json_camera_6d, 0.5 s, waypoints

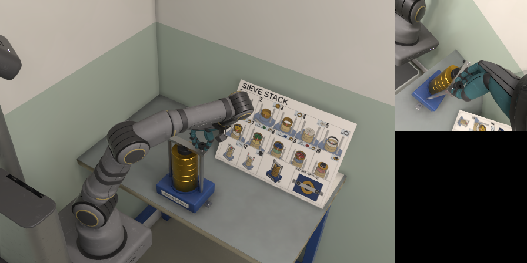R 12 43 1415, -1 76 65, -84 -36 40, 17, tips 13 25 104, 19 53 105, 4 55 105. Base. Camera 1207, 1 -76 -65
{"arm": {"position": [0.012, 0.043, 1.415], "rotation": [-0.538, 0.544, -0.645, -0.843, -0.359, 0.401], "gripper": 0.017, "thumb": [0.013, 0.025, 0.104], "index": [0.019, 0.053, 0.105], "middle": [0.004, 0.055, 0.105]}, "base": [0.000, 0.000, 0.000]}

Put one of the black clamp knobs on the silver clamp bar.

{"arm": {"position": [0.012, 0.042, 1.414], "rotation": [-0.538, 0.544, -0.644, -0.843, -0.359, 0.401], "gripper": 0.003, "thumb": [0.015, 0.045, 0.097], "index": [0.017, 0.041, 0.101], "middle": [0.004, 0.045, 0.101]}, "base": [0.001, 0.001, 0.000]}
